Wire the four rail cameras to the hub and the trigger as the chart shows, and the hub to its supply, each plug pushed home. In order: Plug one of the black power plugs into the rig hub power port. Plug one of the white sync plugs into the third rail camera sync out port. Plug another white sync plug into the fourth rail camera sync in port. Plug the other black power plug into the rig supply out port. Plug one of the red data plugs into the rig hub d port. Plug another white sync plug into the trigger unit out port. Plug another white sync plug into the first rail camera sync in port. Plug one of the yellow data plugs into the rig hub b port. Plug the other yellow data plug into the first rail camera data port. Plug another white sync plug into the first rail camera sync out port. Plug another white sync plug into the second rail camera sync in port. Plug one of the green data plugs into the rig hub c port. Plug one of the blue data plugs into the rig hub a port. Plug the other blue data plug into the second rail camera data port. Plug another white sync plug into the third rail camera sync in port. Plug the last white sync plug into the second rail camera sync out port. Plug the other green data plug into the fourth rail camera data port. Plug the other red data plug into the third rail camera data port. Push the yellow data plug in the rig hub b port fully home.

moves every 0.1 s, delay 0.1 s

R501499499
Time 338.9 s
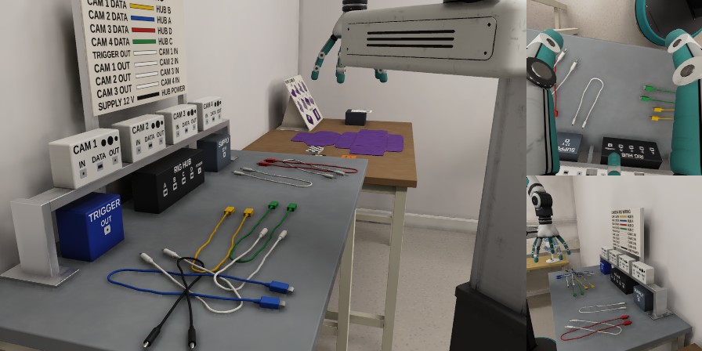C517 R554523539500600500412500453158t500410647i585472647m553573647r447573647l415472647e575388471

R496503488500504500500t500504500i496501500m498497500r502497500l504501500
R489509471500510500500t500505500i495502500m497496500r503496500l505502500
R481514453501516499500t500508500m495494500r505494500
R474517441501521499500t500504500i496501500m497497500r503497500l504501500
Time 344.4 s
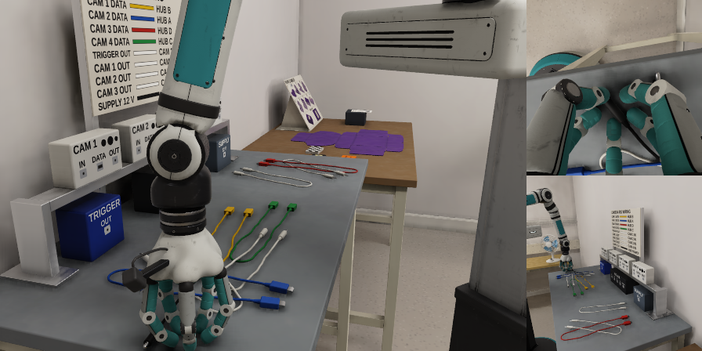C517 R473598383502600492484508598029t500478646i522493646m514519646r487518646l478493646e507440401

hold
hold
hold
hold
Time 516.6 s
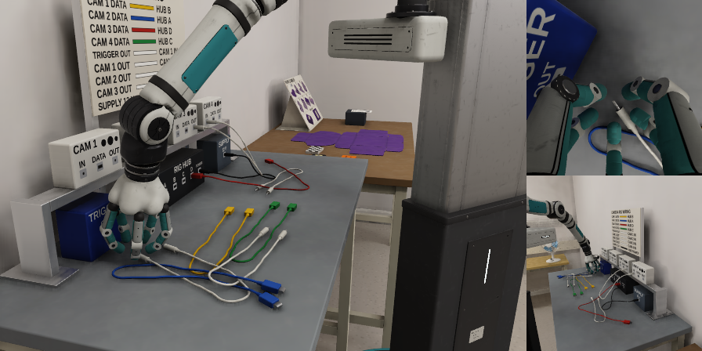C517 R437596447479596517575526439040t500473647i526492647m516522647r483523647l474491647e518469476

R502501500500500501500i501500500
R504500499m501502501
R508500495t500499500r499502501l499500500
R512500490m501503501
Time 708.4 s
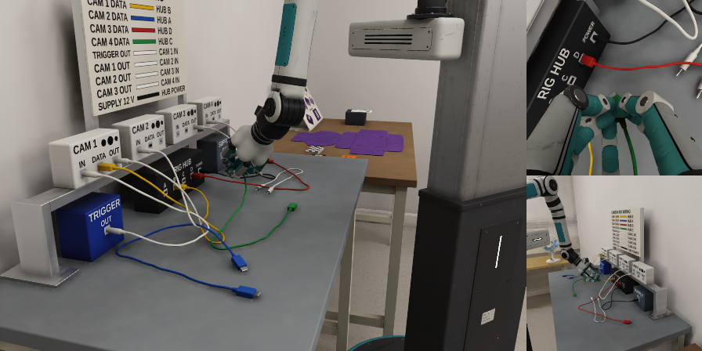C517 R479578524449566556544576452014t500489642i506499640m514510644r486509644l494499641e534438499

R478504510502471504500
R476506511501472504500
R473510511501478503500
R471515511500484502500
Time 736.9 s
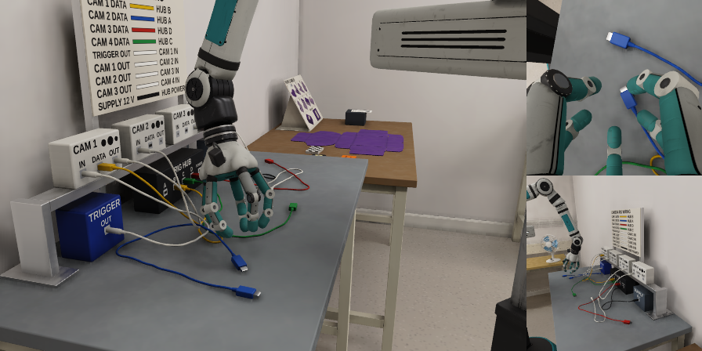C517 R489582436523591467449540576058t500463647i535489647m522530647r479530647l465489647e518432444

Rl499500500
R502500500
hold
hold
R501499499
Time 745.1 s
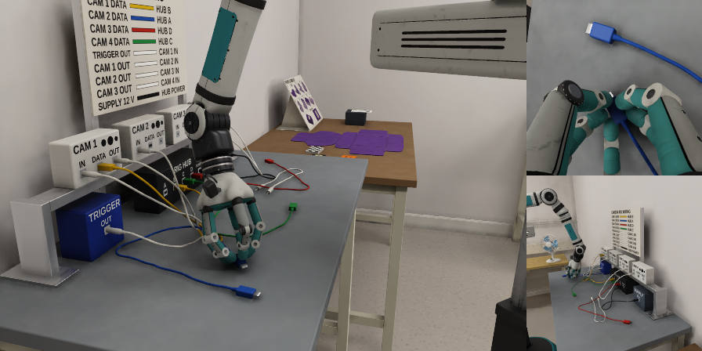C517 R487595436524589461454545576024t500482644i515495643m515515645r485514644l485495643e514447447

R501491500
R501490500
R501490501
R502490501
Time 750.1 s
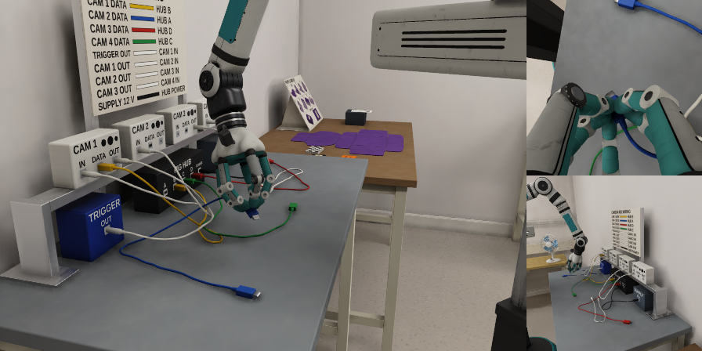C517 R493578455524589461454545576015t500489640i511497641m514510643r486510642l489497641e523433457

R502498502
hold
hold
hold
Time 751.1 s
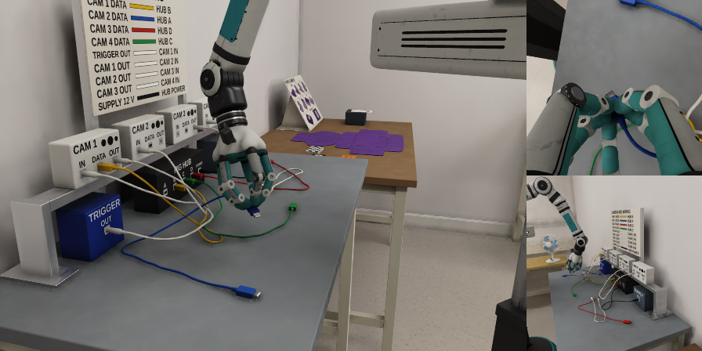C517 R493578456524589461454545576015t500489640i511497641m514510643r486510642l489497641e523433457

B496507500
B497505500
B498503500
hold
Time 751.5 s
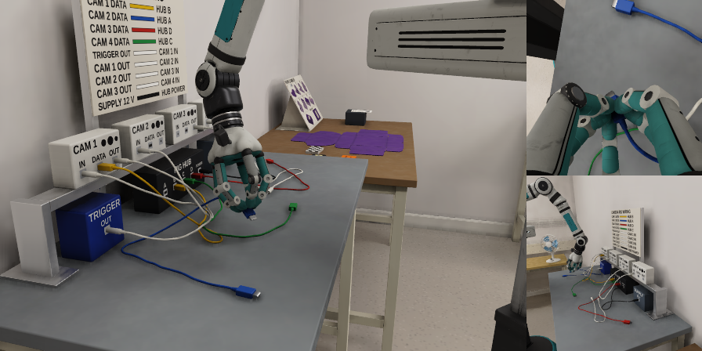C517 R491578453524589462454545577015t500489640i511497641m514510643r486510642l489497641e521433454

R502499500
hold
hold
hold
hold
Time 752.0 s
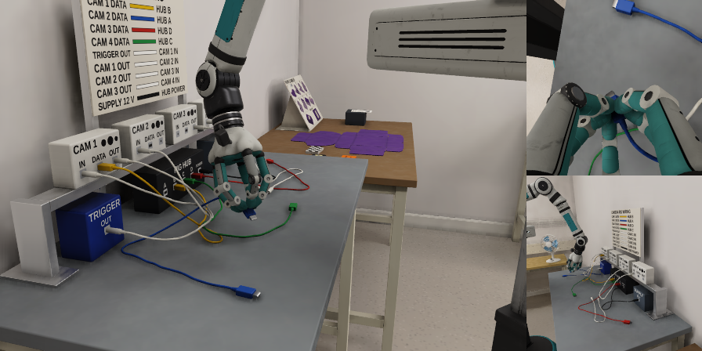C517 R491578453524589461454545576015t500489640i511497641m514510643r486510642l489497641e521433454

R502500494499509500500
R503502489498519499500
R504502490497527499500
R504502496496532500500
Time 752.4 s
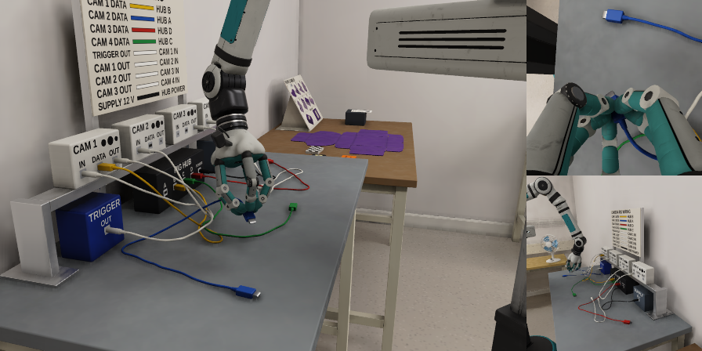C517 R491578450517588456469547583015t500489640i511497640m514510643r486509642l489497641e522433454

R504501506495534500500
R503500515495534500500
R502498523495535501500
R502497528496535502500
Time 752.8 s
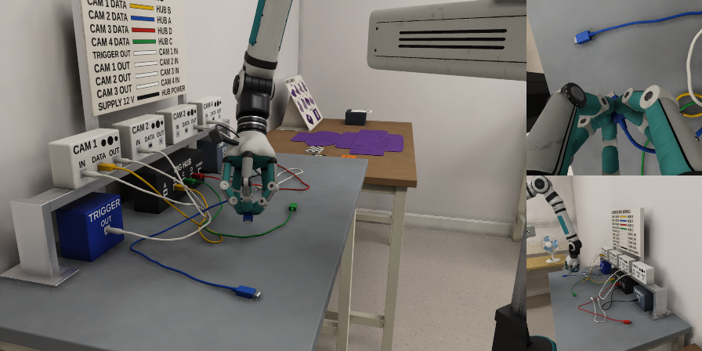C517 R491579453493585447513553584015t500489640i511497640m514510643r486509642l489497641e527432462

R502497531496535502500
R502497532496534503500
R500497533497534504500t500504498i490503494m486491492r514492492l510503494
R498497534497534504500
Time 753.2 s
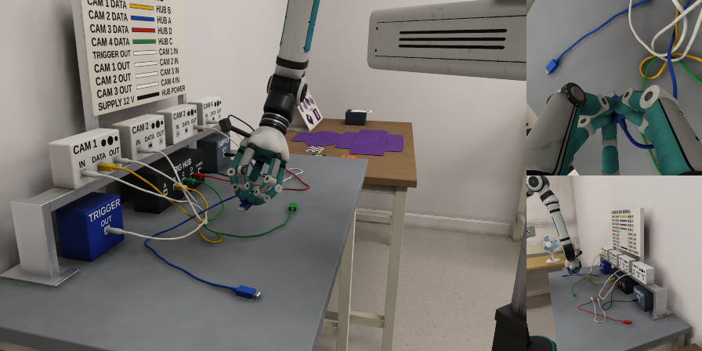C517 R491578467464581453550559564015t500489640i511497640m514510643r486509642l489497641e536431472

R493499534496534505500
R487502535497535506500t500504498i490503494r514491492
R480503535497535507500l511503494
R474504533498534508500t500505498
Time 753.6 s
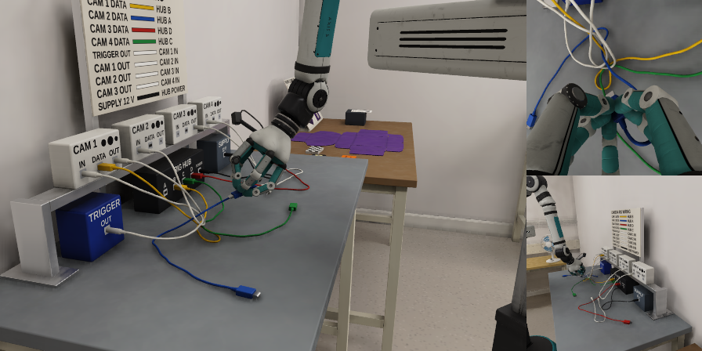C517 R486578483439575475570566528014t500489641i511497641m514509643r486509643l489496641e541432478

R467505532499532510500m486491491
R462506530500530510500l511504493
R458507526501526509500
R457509521502521508500
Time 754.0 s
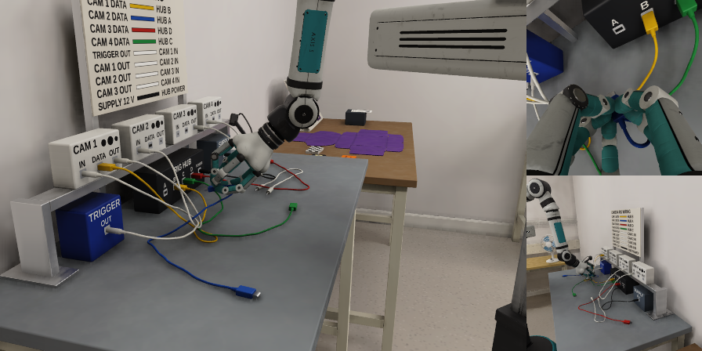C517 R470581497425566505566575495013t500490641i511497641m514509643r486508643l489496642e536440477

R459510515502515506500
R464509510501510503500
R474507506501506501500
R484505503
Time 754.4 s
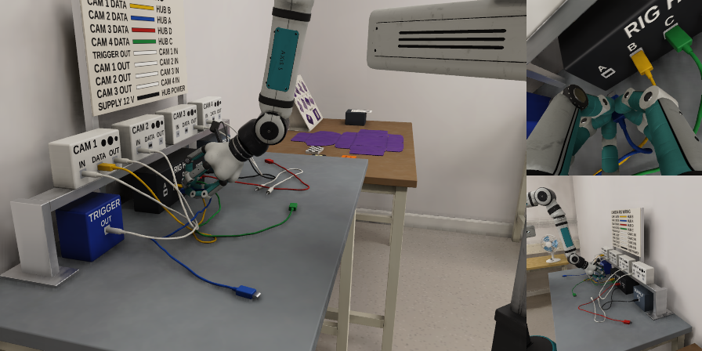C517 R454585505424561521559579483013t500490641i511497641m514509643r486508643l489497642e528450472

R491502502501501501500
R495501501
hold
hold
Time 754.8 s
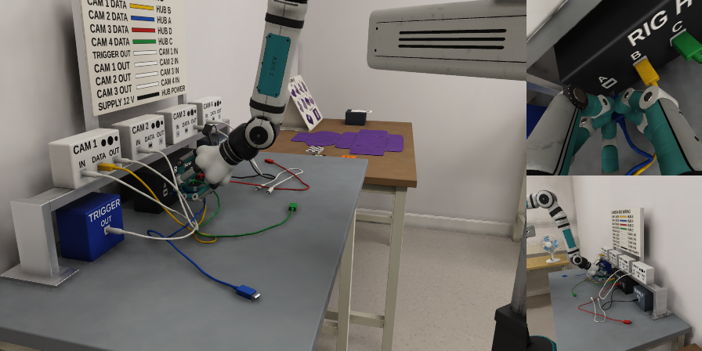C517 R450587506424560523558580483013t500490641i511497641m514509643r486508643l489497642e526453470

hold
hold
R501499500
R501498501
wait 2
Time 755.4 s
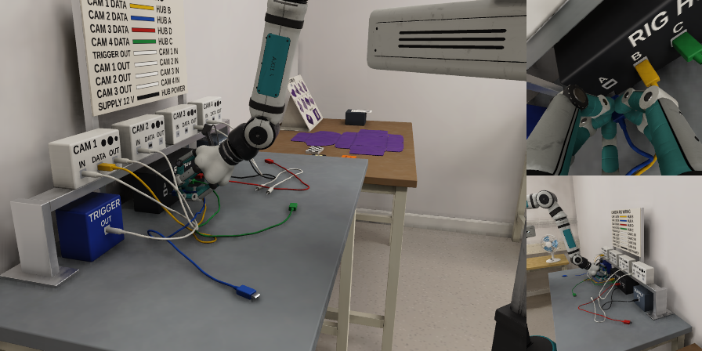C517 R450587506424560523558580483013t500490641i511497641m514509643r486508643l489497642e526453470

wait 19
R500501501501501503500
R499503501502501505500
R499503501502501505500
R499501501501501505500
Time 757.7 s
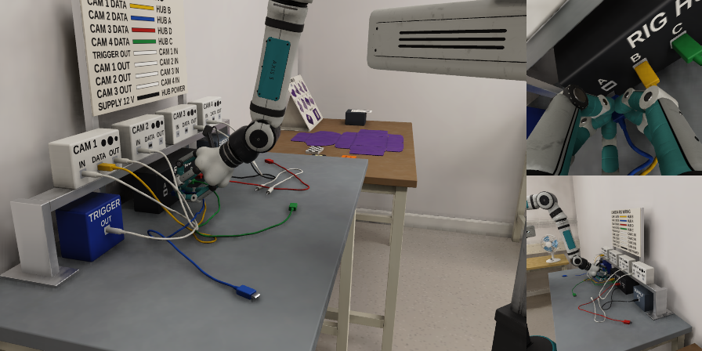C517 R449588507422557524555582483013t500490641i511497641m514509643r486508643l489497642e525456470

R499500500
R499499500
hold
hold
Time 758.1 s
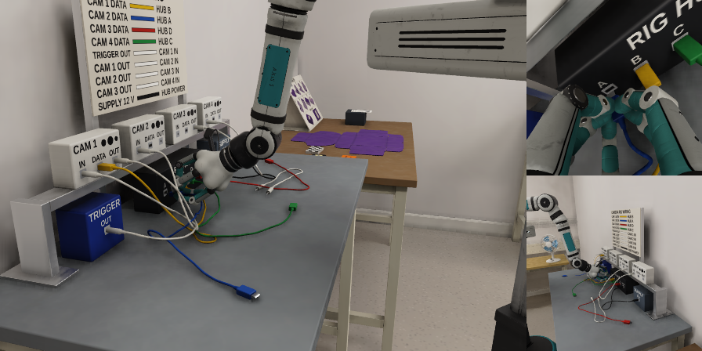C517 R448588507420554525551584484013t500490641i511497641m514509643r486508643l489497642e525458470

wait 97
R501498500
R500497501
R499497501
R498498500
R497499500
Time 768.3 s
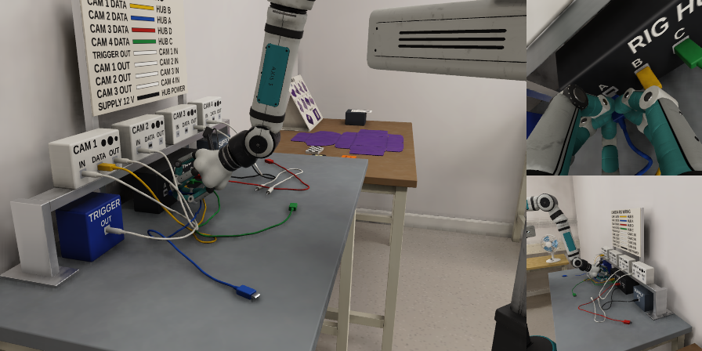C517 R448588507420554525551584484013t500490641i511497641m514509643r486508643l489497642e525458470

R498499500
hold
hold
R500499500
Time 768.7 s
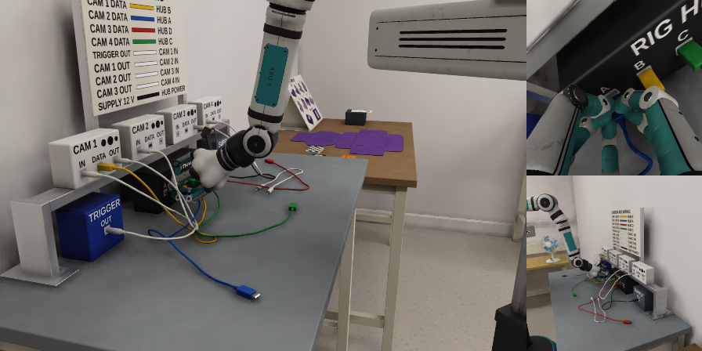C517 R447588507420554525551584484013t500490641i511497641m514509643r486509643l490497641e525458470

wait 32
R499499501
R497499501
R497499501
R496499501
R495500502
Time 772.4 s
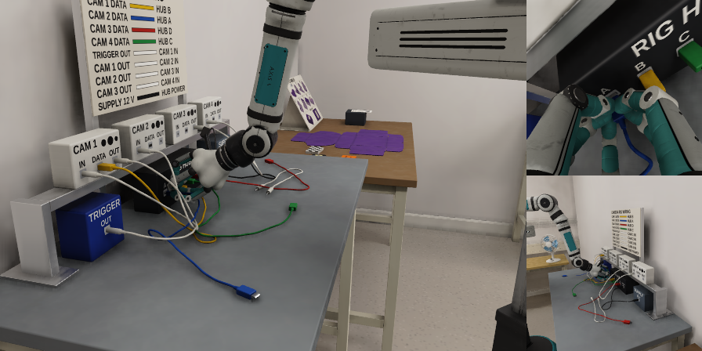C517 R446588508420554525551584484013t500490641i511497641m514509643r486509643l489497641e525458470

R495499502t500502499i493502496m488494494r512494494l507502496
Rt500501500i494501497m489495495r511496495l506502497
R497496501m489494494r511495494l506502496
R498495501500500500500t500498501i498500499m491498497r509498497l502501499
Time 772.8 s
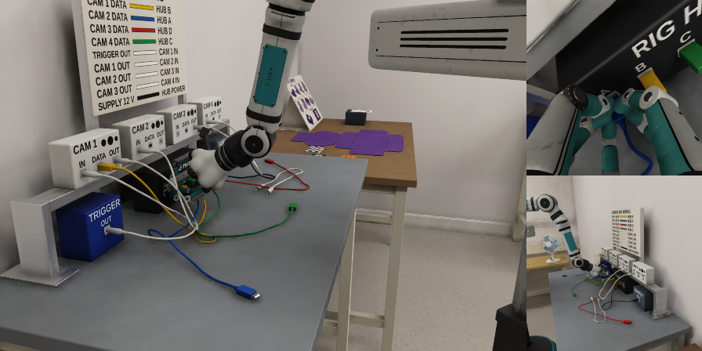C517 R446588508420554525552584483014t500489642i511497641m514509643r486509643l489497642e525459470

R499496501500500499500t500493503i505498503m495504501r504504501l495498503
R501497501500500497500t500486504i513496505m501511503r499511503l487496505
R504500500499500496500t500484504i516495505m503514503r497514503l484495504
R506502498498499494500m504513502r496513502
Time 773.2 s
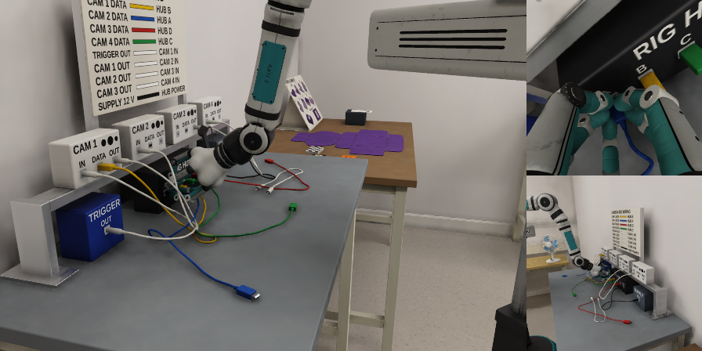C517 R446587508421556525554583483023t500482645i515495644m515513645r485513645l485495644e525457469

R508503497497499492500m502510501r498511501
R506501498498499493500m501503500r500503500
R505501499498499494500m499499500r501499500
R503500500499500496500
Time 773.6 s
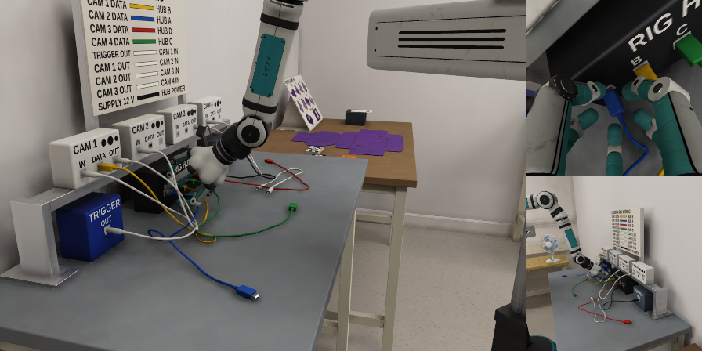C517 R448589507427565522562576482046t500471647i527491647m518526647r482526647l473491646e525454469

R502499500
hold
hold
R501497499t500502500i498501500m499498500r501499500l501500500
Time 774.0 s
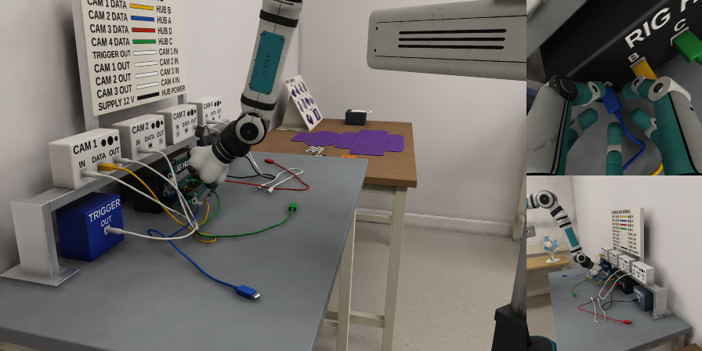C517 R448589507429567521565574481043t500471647i527491647m517524647r483524647l473491646e525453469

R502495499t500506500i495502500m497495500r503496500l504501500
R501496499t500509500i492503500m495493500r505493500l508502500
R500498500t500511500i490503500m494491500r506491500l510503500
R498499500t500506500i494502500m497495500r506491500l510504500
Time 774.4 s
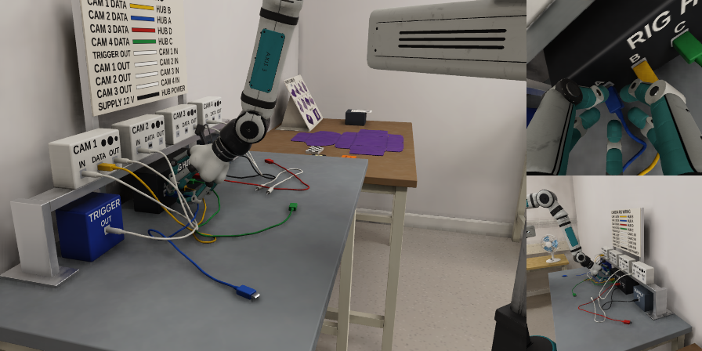C517 R448588507429567521565574481031t500478647i522493647m514519647r486520647l478492647e525452469

R498498501t500506500i494502500m496495500r503495500l505502500
R497498501t500501499i498501499m499498499r501499499l501500499
R495497501t500504498i494502497m496495497r503496497l503501498
R493496502t500505497i493502495m495492495r505493495l506502496
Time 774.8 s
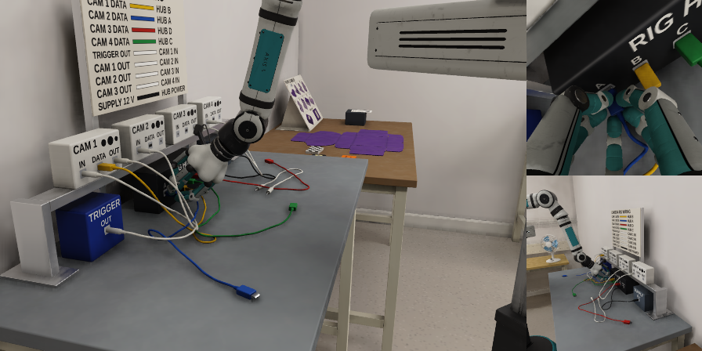C517 R447588507430568521565574481020t500484646i515495647m511515647r489515647l484495646e525453469

R492496503t500504498
R490495503i496501498
R490496503i498501499
R490496503m496493496l501500499
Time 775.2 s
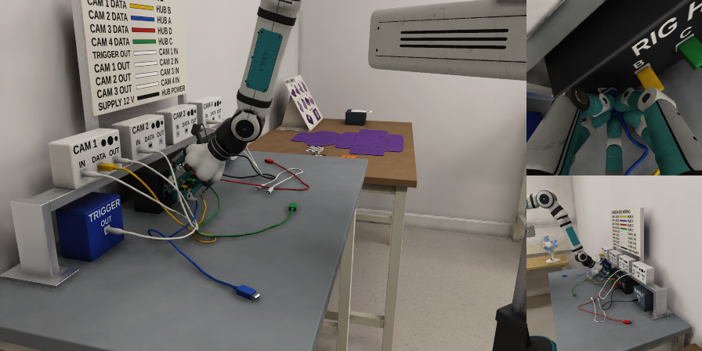C517 R446588508430568521565573480016t500488644i511496644m510515646r490514646l488496643e524453468

R489497503
R490497503
R492498502l501500500
R495498502
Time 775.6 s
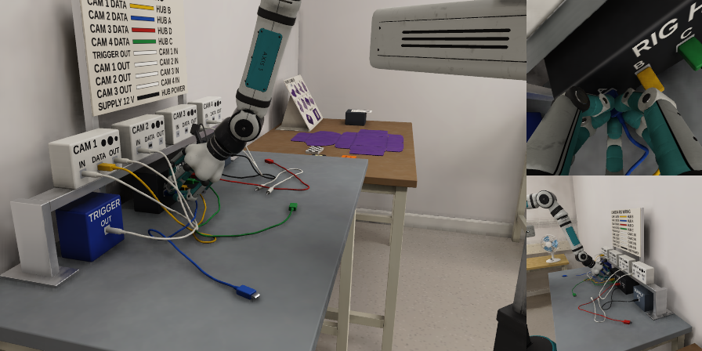C517 R446588508431569521566573480017t500488644i511497644m510515646r489515646l488496643e524453468

R499497501
R500497500t500499500i500499500m497495498r503495498l499500500
R500498500t500495502i504499502m500498500r501499500l496499502
R501498499t500490502i510497503m503504501r497504501l491497503
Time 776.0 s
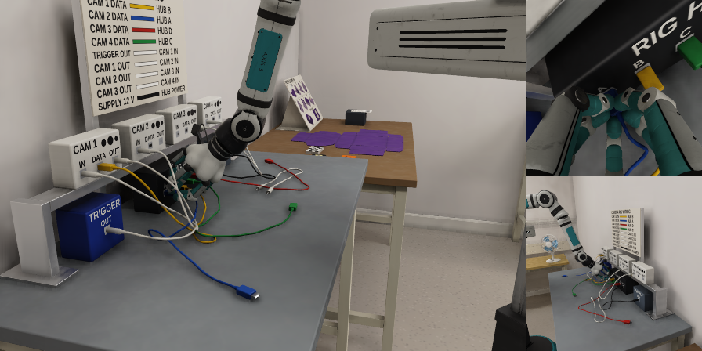C517 R446588508430568521565573480016t500487645i512496644m510514646r490514646l488496644e524453469

R503498499t500494502i507498503m501501501r499502501l494498503
Rt500494501i508498502m503504501r497505501l493498502
R504498500t500494500i507498500m504506500r496505500l493498500
Rm503505500
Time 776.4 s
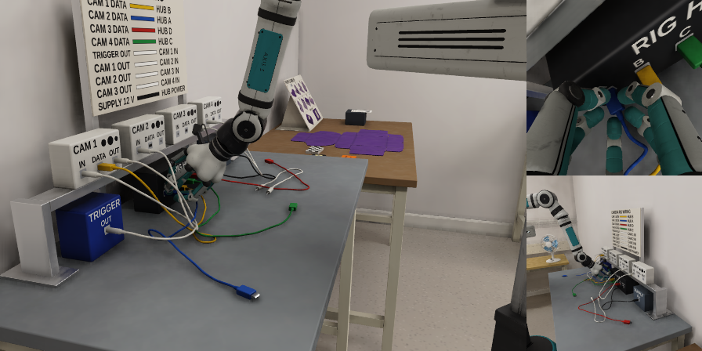C517 R447588507429567521565574481027t500478647i520493647m512517647r487517647l480493647e524453469

hold
Rm501501500
hold
R502497499
R506487498
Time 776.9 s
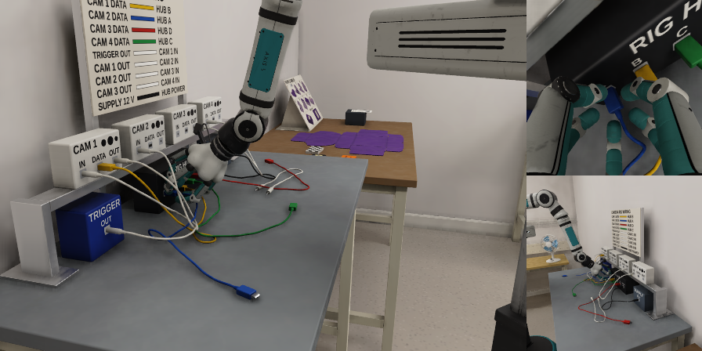C517 R447588508429567521565574481036t500474646i525492646m515521647r484521646l475492646e525452469

R511476497
R519471495499500498500
R528472492498498495500
R539476488498492492500
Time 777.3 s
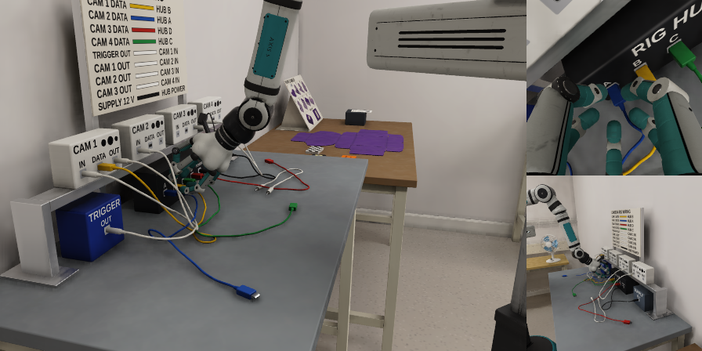C517 R452580506430568521565573480036t500474646i525492646m515521647r484521646l475492646e527443469

R546481483498485490500
R544488478498479490500
R539493473499474490500
R536496470500471490500
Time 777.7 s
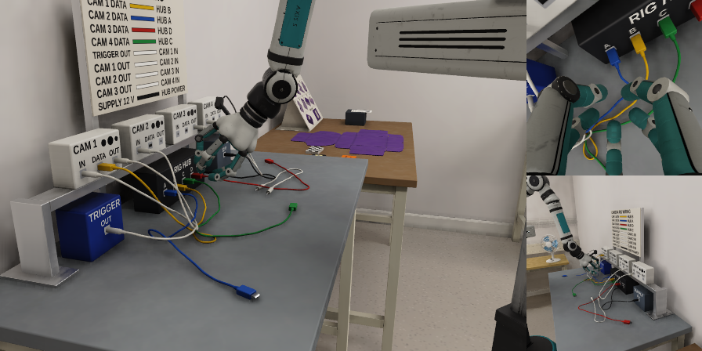C517 R469572499437577507577564493036t500474646i525492646m515521647r484521646l475492646e535428470

R534497465501467491500
R532498460501463492500
R528499454501458494500
R523501447501454496500
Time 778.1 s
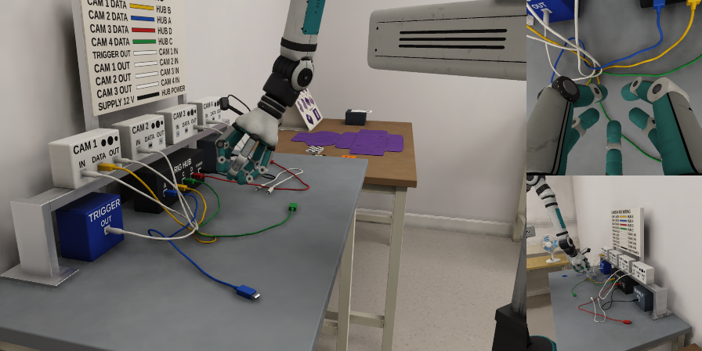C517 R483571484450585481579553531036t500474646i525492646m515521647r484521646l475492646e540422470

R515501443500452499500
R506500439497452502500t500499500r500501500
R501500439495452502500t500497500i502499500m501502500r499502500l498499500
R500501441494452501500t500499500i501500500m501501500r500501500l499500500
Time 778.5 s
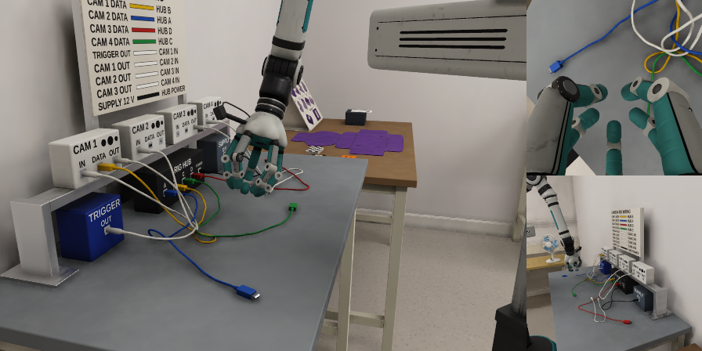C517 R490571460474585455542552575037t500474646i525492646m515521647r484521646l475492646e535422465

R499501442493452500500t500497500i504499500m502503500r498503500l496499500
R498500442493452499500t500499500i501500500m501501500r499501500l499500500
R497500442494452499500t500496500i504499500m503503500r497503500l496499500
R497503444494452498500t500499500i501500500m501501500r499501500l499500500
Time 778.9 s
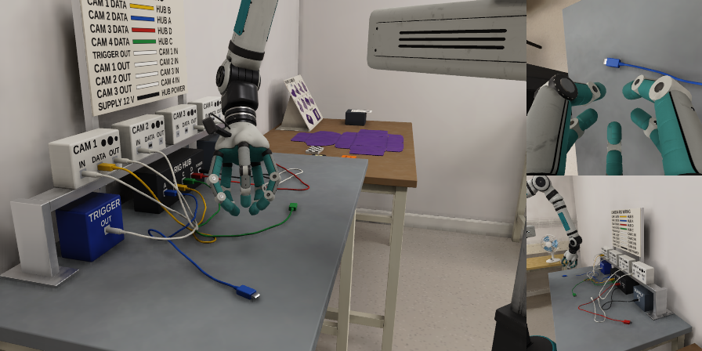C517 R490572434512581442485559579042t500471646i528491646m517523647r483523646l472491646e522429451

R499511453496458497500t500496500i504499500m502503500r498503500l496499500
R503522465497466498500t500498500i501499500m501502500r499502500l498499500
R505524479498478499500t500496500i504498500m502504500r498503500l496498500
R505520491499489500500t500495500i505498500m503505500r497505500l495498500
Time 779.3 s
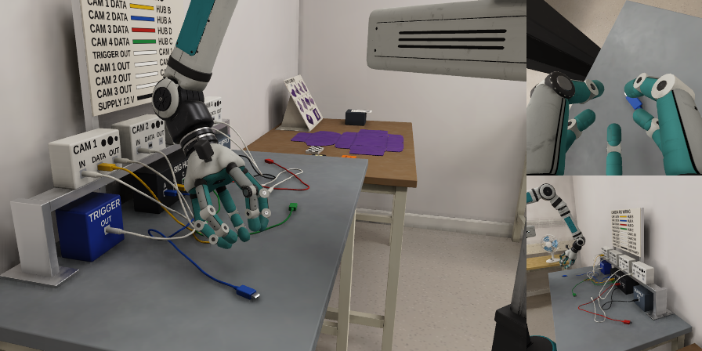C517 R491577415548576456444565552048t500467646i530490646m519526647r481526646l469490646e511440432

R504513497500495500500m503504500
R504509498500498500500
hold
R501501499
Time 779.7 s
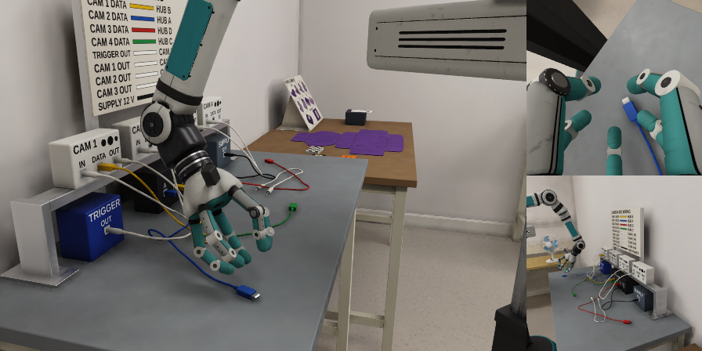C517 R492583412553575461439566545058t500463646i535488646m522530647r479530646l465489646e508447429

hold
hold
R502501500m500499500
R503511500t500503500i497501500m498497500r502497500l503501500
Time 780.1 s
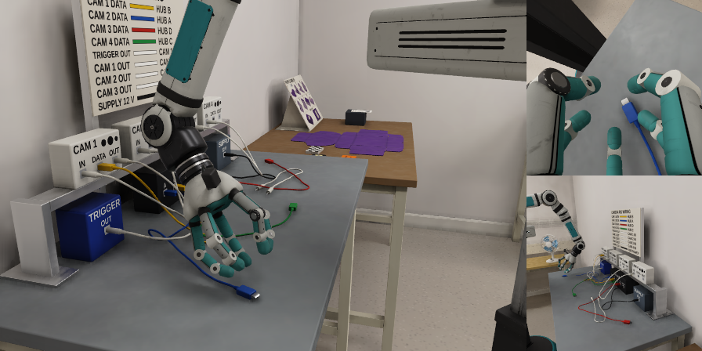C517 R492584412553576461439566545059t500463646i535488646m522530647r478531646l465488646e508447429

R504522500500501500500t500503499i496501499m497496498r502497499l503501499
R504524499t500501500i499500500m499499500r500499500l500500501
R502519498t500503500i498501500m498498500r501498500l502501500
R500513499t500504501i497501501m498498501r502497501l503501501
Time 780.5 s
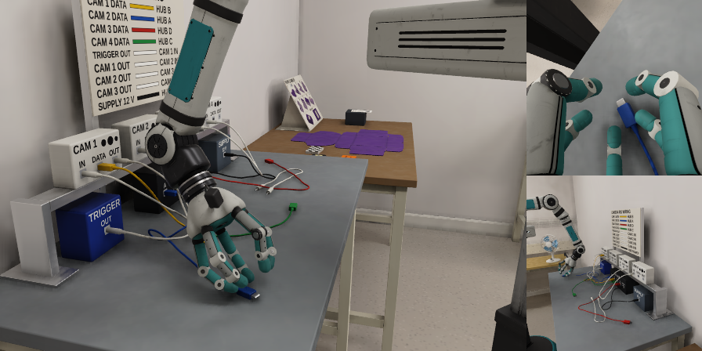C517 R493593412553575461440566545054t500465646i533489646m520528646r479528646l466489646e507454429

R500508500t500505500i495502500m497496500r503496500l506502500
R499506501t500505500m497497500r503497500
R499506501t500506500i494502500m497497501r504498501l506502500
R499505501t500508500i493503500m497499501r505497501l507502500
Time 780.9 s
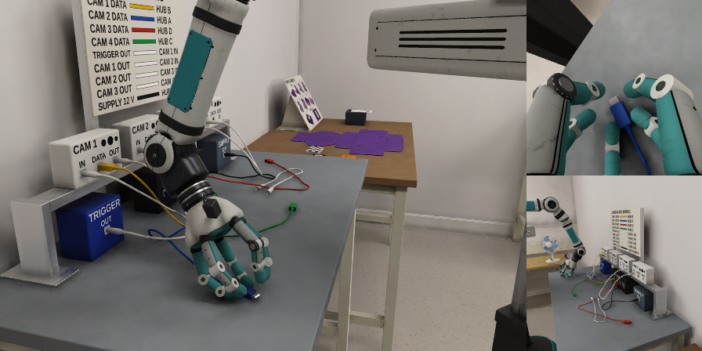C517 R492596412553576461440566545039t500471646i529491646m517520645r482520645l471491647e507458429

R499505501t500505500i490503500m496500502r506497502l509503500
R500505501t500506500i489504500r504501502l511503500
R502504500t500505500i495501500m499507502r500507502l505502500
R503504500t500505500i495502500l505502500
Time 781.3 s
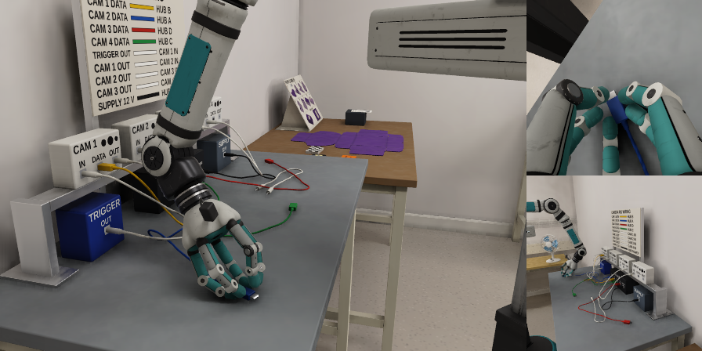C517 R491597413552576461440565545025t500479647i518494647m516512645r485512645l481494647e507460430

R503504500t500505500i496501500l504501500
Rt500501499i498501499m497506502r503505502l502501499
R502502500t500503498i494502496m494502500r505502500l506502496
R502499499t500504497i493502495m492500499r507499499l508502495
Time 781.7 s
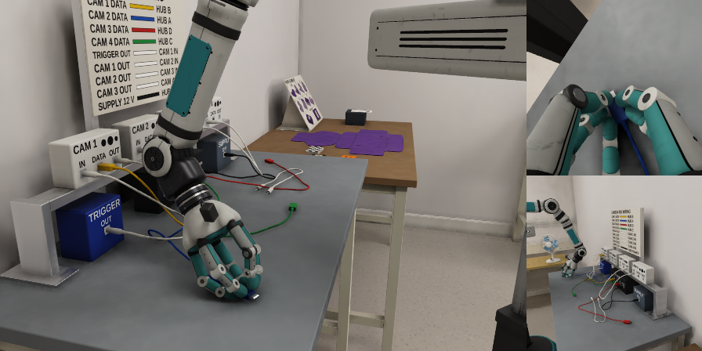C517 R491598413552576461439565545021t500483646i515495646m516512644r485511644l485495646e507461430

R502497499
R503494499l504501498
R503492500
R502490500
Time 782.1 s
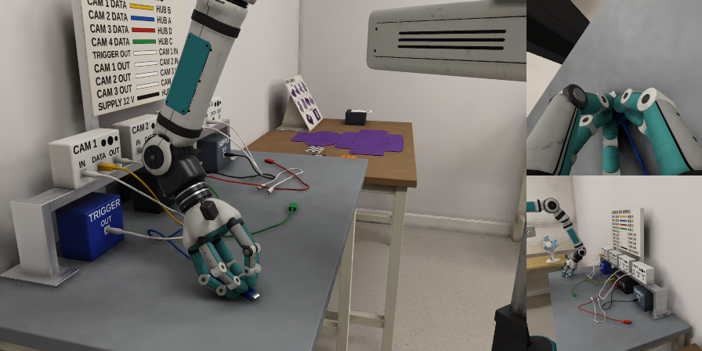C517 R491596413553576461440566545019t500486644i510497643m515513644r485512645l490497643e507460430

R501490500
R501490499
R501491499
R501493500
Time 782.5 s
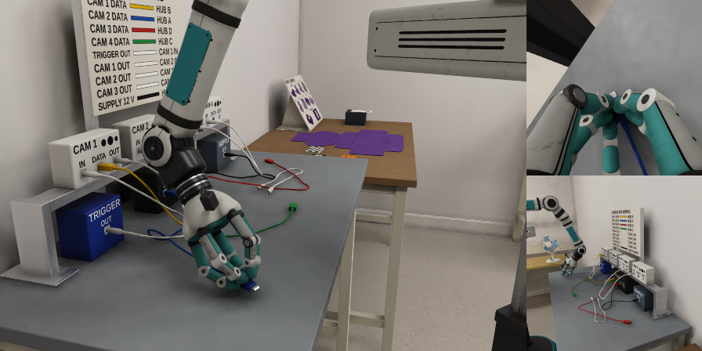C517 R491592413552576461440566545019t500486644i509497643m515513645r485512645l491497643e507456430

hold
R502498500
hold
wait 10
R503487512500509500500t500502499i497501498m492497497r508497496l503501498
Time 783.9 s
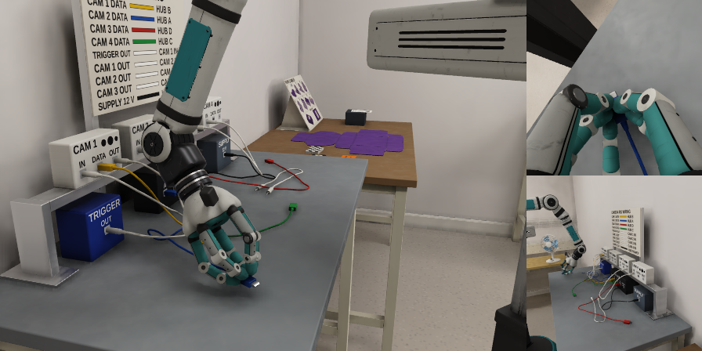C517 R491591413553575461440566545019t500487644i509497643m515513645r485512645l491497643e507455430

R504475525499518500500t500507496i490503494m488492493r512492492l509503494
R505468536499525500500t500509494i487504491m486488490r515488489l513504491
R505467541499529499500l513504491
R503468543498533499500t500507496
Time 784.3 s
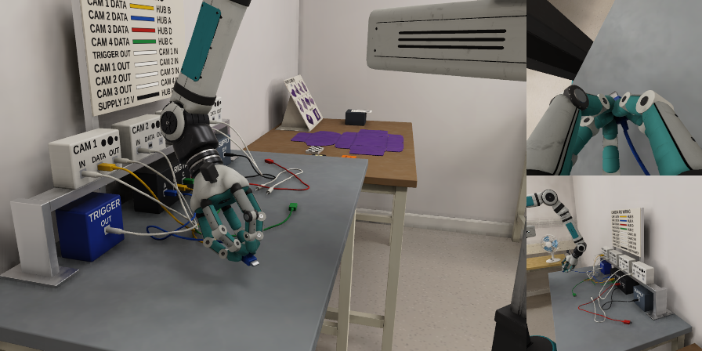C517 R492583422542575449452566557015t500489642i506499641m515511644r486510644l493498641e511446440

R502470541498535499500
R501474540498536499500
R500479539498536500500
R500483539498536500500
